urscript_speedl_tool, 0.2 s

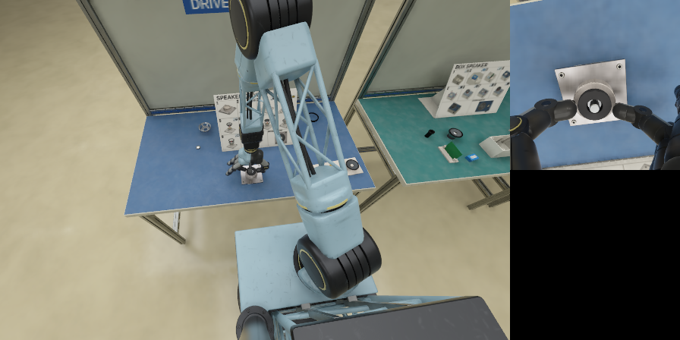R -19 875 535, -1 100 -2, -100 0 8, 47, tips 0 -36 158, 30 114 165, 0 34 160, -30 116 164. Base. Camera 916, 0 85 52, 100 0 0

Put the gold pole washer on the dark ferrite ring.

speedl(in_tool([0.000, 0.001, -0.015, 0.00, 0.00, 0.00]), a=5)
rq_move(176)
set_thumb([0.000, 0.000, 0.000])
set_index([0.000, 0.031, -0.022])
set_middle([0.000, 0.000, 0.000])
set_ring([0.000, 0.003, 0.001])
set_base([0.000, 0.000, 0.00])
